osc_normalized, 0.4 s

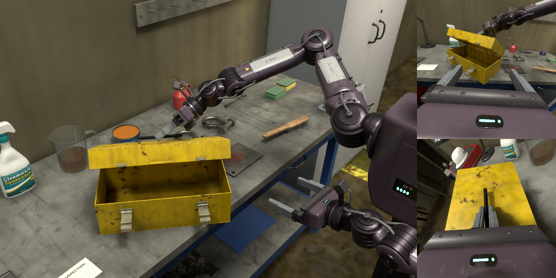R 374 -698 241, 83 -26 -49, -53 -65 -54, 9. L 329 -258 247, -5 -99 -14, -100 5 0, 110. Camera 1019 106 904, -61 -57 -55, -68 73 0

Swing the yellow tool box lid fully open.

[-0.128, -0.155, 0.047, 0.321, -0.266, 0.004, 0.99, 0.001, 0.001, 0.000, 0.000, 0.000, 0.000, -1.00]
